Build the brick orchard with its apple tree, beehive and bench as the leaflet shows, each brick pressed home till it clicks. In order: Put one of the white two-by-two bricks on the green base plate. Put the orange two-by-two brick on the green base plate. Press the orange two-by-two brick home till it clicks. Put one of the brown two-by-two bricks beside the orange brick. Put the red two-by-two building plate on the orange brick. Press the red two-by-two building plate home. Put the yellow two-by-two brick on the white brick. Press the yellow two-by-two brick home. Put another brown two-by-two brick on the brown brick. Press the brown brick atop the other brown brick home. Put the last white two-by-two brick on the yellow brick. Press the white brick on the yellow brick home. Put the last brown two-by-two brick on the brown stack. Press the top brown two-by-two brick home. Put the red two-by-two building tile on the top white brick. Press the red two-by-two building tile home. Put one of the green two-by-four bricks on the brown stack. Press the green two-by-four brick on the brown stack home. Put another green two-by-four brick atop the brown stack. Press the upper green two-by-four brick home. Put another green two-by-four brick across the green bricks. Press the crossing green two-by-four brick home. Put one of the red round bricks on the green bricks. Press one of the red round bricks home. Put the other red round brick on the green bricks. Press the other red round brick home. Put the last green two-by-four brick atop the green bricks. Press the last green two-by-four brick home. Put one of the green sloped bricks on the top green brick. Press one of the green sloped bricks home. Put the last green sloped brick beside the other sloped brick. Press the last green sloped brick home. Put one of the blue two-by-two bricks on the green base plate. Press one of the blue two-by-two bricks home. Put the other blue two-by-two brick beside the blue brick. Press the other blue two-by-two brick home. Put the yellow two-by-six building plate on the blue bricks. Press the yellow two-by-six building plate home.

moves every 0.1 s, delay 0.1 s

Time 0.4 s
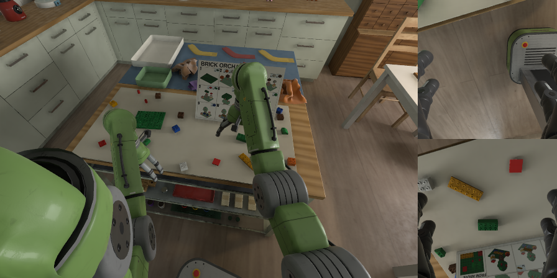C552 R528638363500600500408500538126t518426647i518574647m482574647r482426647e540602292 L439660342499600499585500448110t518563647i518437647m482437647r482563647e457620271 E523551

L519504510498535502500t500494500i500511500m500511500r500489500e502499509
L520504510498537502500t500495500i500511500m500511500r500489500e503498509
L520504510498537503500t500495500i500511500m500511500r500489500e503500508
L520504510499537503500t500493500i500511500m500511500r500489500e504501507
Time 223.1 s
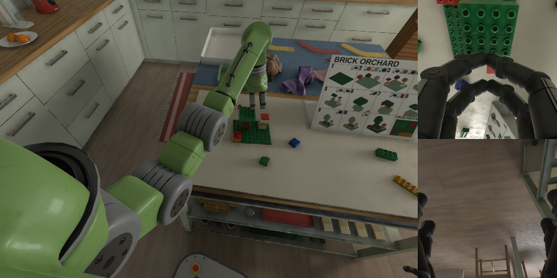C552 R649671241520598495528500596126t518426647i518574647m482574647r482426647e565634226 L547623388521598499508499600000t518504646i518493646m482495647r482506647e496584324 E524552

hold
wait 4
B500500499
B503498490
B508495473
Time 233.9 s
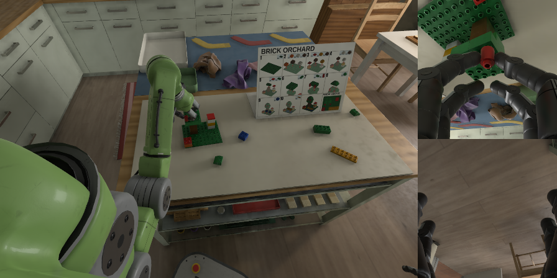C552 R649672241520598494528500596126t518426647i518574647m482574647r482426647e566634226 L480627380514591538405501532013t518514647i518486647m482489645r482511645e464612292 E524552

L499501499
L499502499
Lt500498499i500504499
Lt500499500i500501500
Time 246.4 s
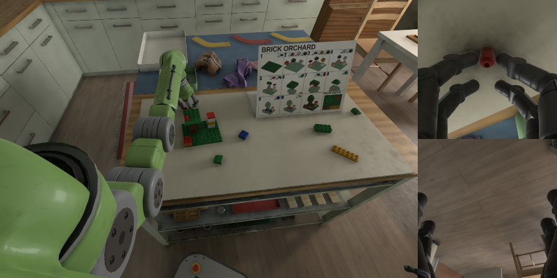C552 R649670241520598494528500596126t518426647i518574647m482574647r482426647e566634226 L476653418512598517420500559016t518515646i518483646m482484647r482516647e464599331 E524552

Lt500498499i500503499m500503499r500497499
Lt500498499i500504499m500504499r500496499
Lt500497499i500504499m500504499r500496499
hold
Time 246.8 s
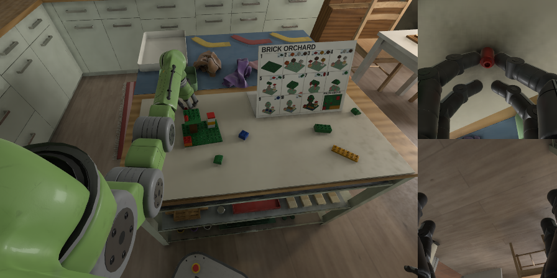C552 R649670241520598494528500596126t518426647i518574647m482574647r482426647e566634226 L476653418512598517420500559013t518514646i518485646m482489646r482511646e464599331 E524552

hold
hold
R500499494500501500500 L500495499
R501499486500504500500 L500489499500499500500
R502500473500507500500 L500477497500495500500
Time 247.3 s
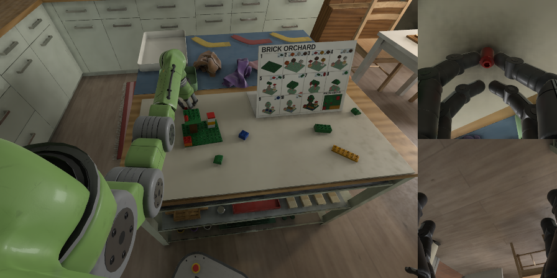C552 R649670239520598494530500596126t518426647i518574647m482574647r482426647e566634225 L476652418512598517419500559013t518514646i518485647m482490646r482510646e464599331 E524552

R503501461500511501500 L500464494500489499500
R502502450500514501500 L501451489500480499500
R500504444500516500500 L501443484500473499500
R497505443500516499500 L502440481499469499500
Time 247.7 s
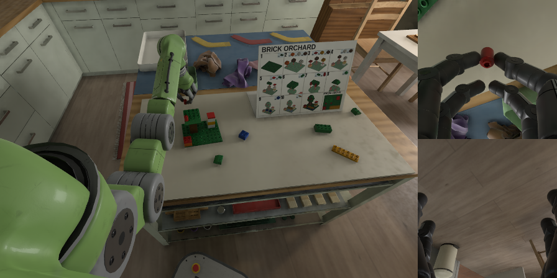C552 R650671219518598491548499588126t518426647i518574647m482574647r482426647e566634222 L476632414508598520407500536013t518514646i518485647m482490646r482510646e465593328 E524552

R495504447499516499500e498499493 L502442480499468499500
R495501460499512500500 L501455484499474500500e506477495
R497499473499508500500 L500470489499483500500e504485499
R498499487e501500499 L500487495499491500500e502491500
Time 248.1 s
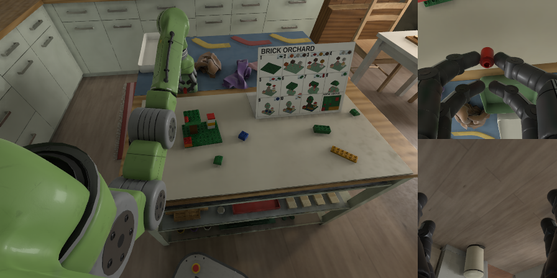C552 R648673202516598488563499578126t518426647i518574647m482574647r482426647e565635220 L476615409501598522400501500013t518514646i518485647m482490646r482510646e467585325 E524552

L500495499
R499500499499500500500 L499500499
hold
hold
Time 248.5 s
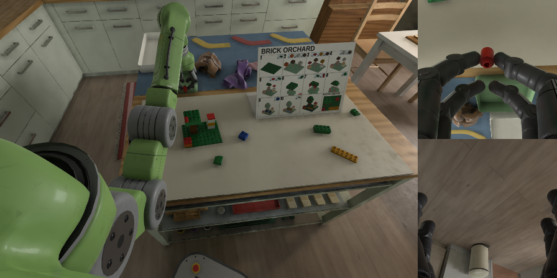C552 R648673200516598487564500577126t518426647i518574647m482574647r482426647e566635219 L477614408501598522400501497013t518514646i518485647m482490646r482510646e468584324 E524552

B501495503
B504488509
B507478517
B509469523
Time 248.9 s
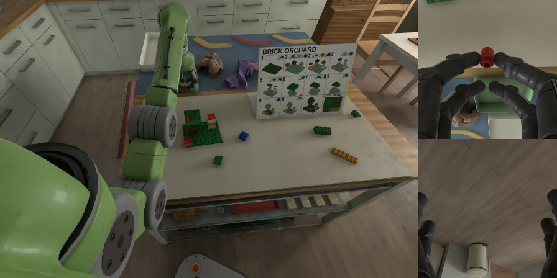C552 R649672201517598487563500577126t518426647i518574647m482574647r482426647e567635220 L477614408501598522400502497013t518514646i518485647m482490646r482510646e470584325 E524552

B511461529
B514454534
B517448539
B518443543
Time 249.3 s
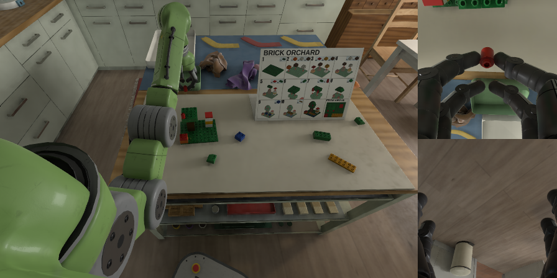C552 R649673201516598487563500577126t518426647i518574647m482574647r482426647e566635220 L477614408501598522400501497013t518514646i518485647m482490646r482510646e468584325 E524552

B519440546
R500500500 B521437547
B522435549
B521435549
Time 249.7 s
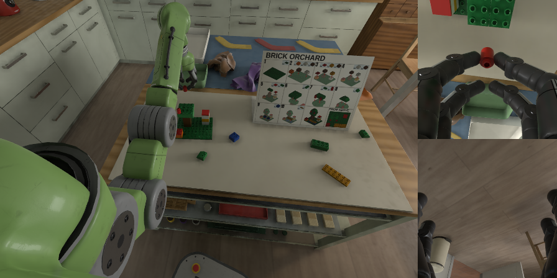C552 R648673201516598487563500577126t518426647i518574647m482574647r482426647e562635219 L477614408501598522400501497013t518514646i518485647m482490646r482510646e466584326 E524552

B520437548
B520439546
B519442544
B517447540
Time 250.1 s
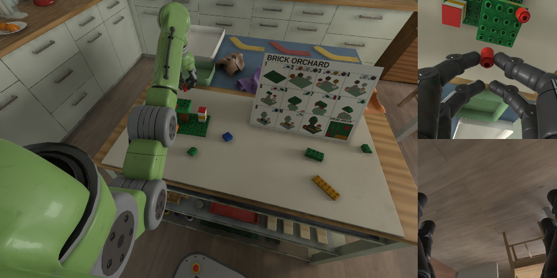C552 R648673201516598487563500577126t518426647i518574647m482574647r482426647e565635220 L476613408500598522400501497013t518514646i518485647m482490646r482510646e467584325 E524552

B515454535
B512461530
B509468524
B507476518
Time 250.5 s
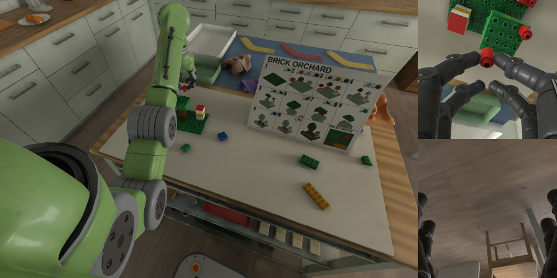C552 R647673201516598487563500577126t518426647i518574647m482574647r482426647e564635220 L476614408500598522400501497013t518514646i518485647m482490646r482510646e466584324 E524552

B504486511
hold
hold
hold
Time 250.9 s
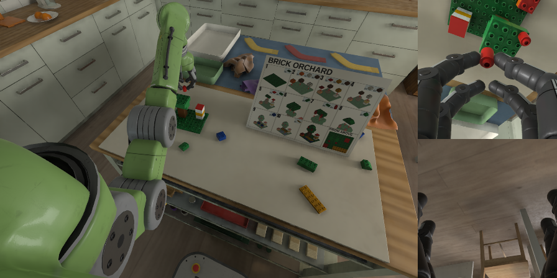C552 R647673201516598487563500577126t518426647i518574647m482574647r482426647e565635220 L476614408501598522400501497013t518514646i518485647m482490646r482510646e467584324 E524552

hold
hold
L501500498
L498504496500496500500
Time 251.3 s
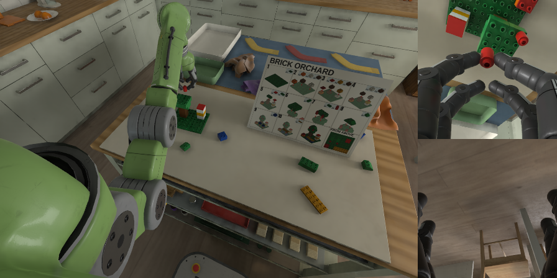C552 R648673201516598487563500577126t518426647i518574647m482574647r482426647e565635220 L476614408501598522400501497013t518514646i518485647m482490646r482510646e467584324 E524552

L493509494500492500500i500505498
L490518492500489500500
L490525492500488500500
L494523495500491500500
